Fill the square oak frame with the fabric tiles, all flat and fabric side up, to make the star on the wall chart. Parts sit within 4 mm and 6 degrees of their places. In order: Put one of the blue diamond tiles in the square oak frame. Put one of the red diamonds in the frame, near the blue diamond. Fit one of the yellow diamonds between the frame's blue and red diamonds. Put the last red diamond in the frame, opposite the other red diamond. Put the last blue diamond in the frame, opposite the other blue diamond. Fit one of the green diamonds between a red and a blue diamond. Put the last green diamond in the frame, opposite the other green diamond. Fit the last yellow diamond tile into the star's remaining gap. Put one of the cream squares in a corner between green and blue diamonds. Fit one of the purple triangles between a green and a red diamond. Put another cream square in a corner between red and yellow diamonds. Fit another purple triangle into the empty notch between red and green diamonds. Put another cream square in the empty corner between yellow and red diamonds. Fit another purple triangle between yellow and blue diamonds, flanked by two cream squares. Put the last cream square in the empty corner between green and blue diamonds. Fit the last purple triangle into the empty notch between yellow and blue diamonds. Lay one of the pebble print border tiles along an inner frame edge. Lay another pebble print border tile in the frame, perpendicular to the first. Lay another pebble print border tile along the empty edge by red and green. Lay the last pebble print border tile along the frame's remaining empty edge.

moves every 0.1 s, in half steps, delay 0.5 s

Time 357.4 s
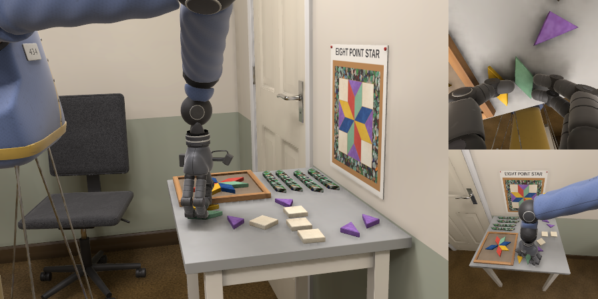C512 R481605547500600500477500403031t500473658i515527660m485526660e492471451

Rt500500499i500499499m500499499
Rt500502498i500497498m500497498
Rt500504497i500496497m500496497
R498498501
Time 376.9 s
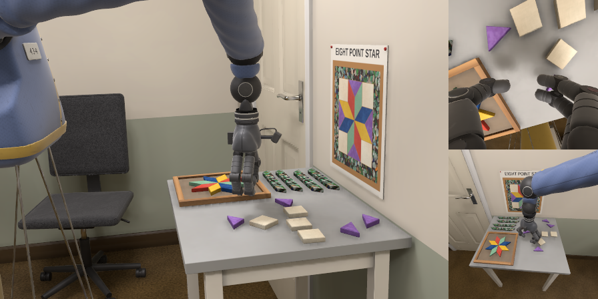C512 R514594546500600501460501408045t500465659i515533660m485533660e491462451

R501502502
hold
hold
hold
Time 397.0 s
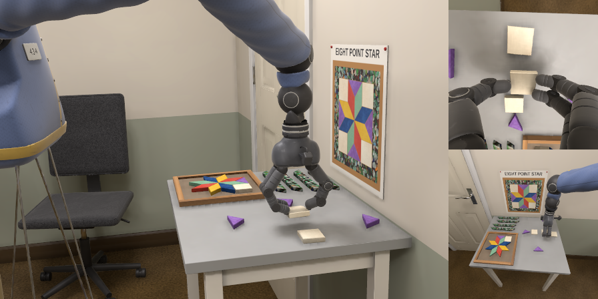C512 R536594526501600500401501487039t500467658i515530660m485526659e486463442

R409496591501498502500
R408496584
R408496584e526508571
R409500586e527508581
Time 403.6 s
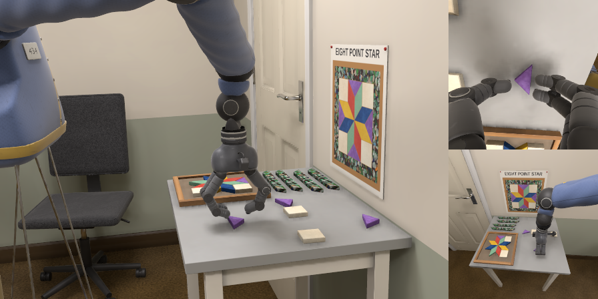C512 R503602532500600500402500480036t500469659i515528660m485528660e485469437

Rt500501500i500499500m500499500
Rt500503500i500497500m500497500
Rt500504501i500496501m500496501
Rt500504500i500495500m500495500
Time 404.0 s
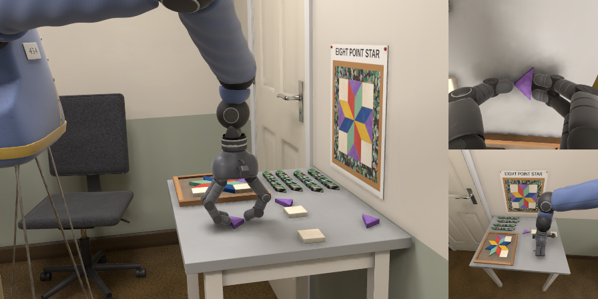C512 R503605532500600500402500480033t500471659i515526660m485527660e485471438

Rt500499500i500501500m500499500
Rt500501499i500499499m500499499
Rt500503497i500498498m500498498
Rt500503498i500498499
R498494501t500504498i500497499m500497499
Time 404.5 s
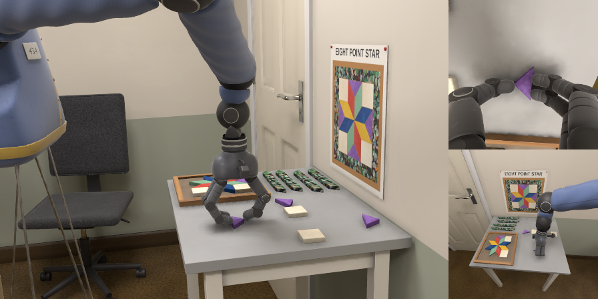C512 R503605532500600500402500480027t500474659i515523660m485523661e485471438

R498486501
R497468502t500505498i500496499m500496499
R495454503
R490450518e499470503
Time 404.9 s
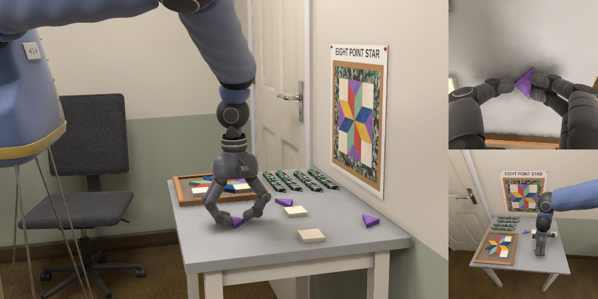C512 R503605532500600500402500480027t500474658i515523660m485523660e485471438

R482452536e510470524
R471468568e528484555
R457484597498502501500e542498580
R453492614e549504599
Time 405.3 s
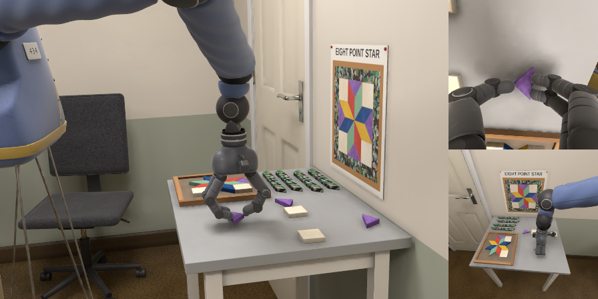C512 R503599532500600500402500480027t500474658i515523660m485523660e484467437

R451494617500502500500e546508605
R445496616e541510608
R443500612500502500500e536514609
R447500610e531514607
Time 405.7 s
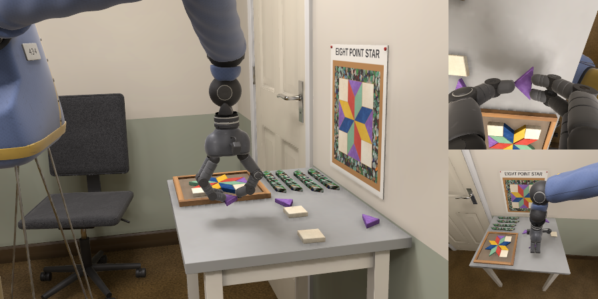C512 R497592546500600500402500480027t500474658i515523660m485523660e490463448

R448500612e526516610
R447506608501502502500e519520614
R451510601e514520606
R464512572502502499500
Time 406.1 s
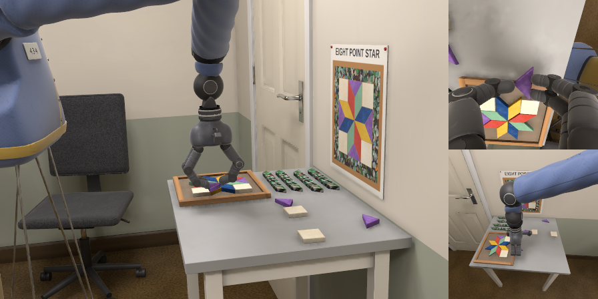C512 R486592571500600499402500482027t500474658i515523660m485523660e500464474

R482510541
R496508516
R500506504
hold
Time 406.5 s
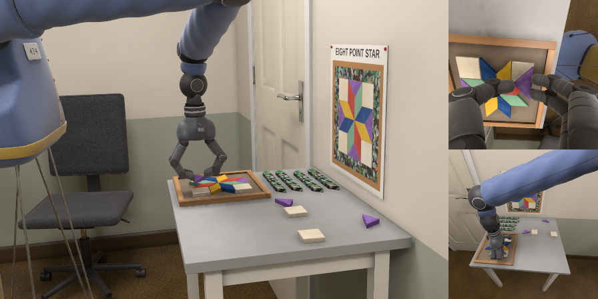C512 R475594594500600499401500483027t500474658i515523660m485523660e504467500

hold
hold
R495508503
R495516503
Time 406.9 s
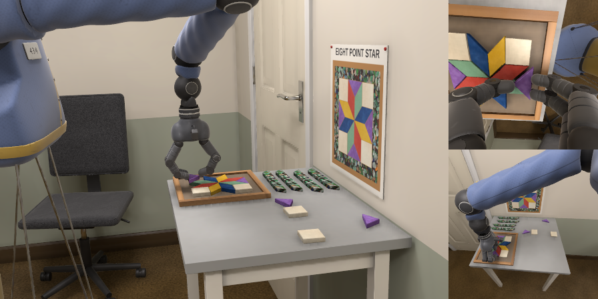C512 R473596599500600500401500484027t500474658i515523660m485523660e505470506

R497518502
R498512501
R503508501
R505506501
R505504501
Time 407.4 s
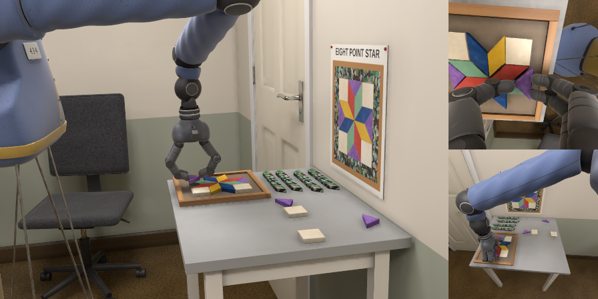C512 R473598600500600500401500484027t500474658i515523660m485523660e505471506

R504502502
hold
hold
hold
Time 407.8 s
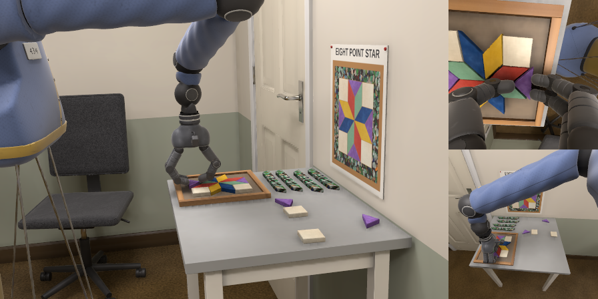C512 R473601600500600500401500484027t500474658i515523660m485523660e505473506

Rt500503499i500498499m500498499
Rt500501500i500499500m500499500
Rt500498500i500502500m500502500
Rt500497500i500503500m500503500
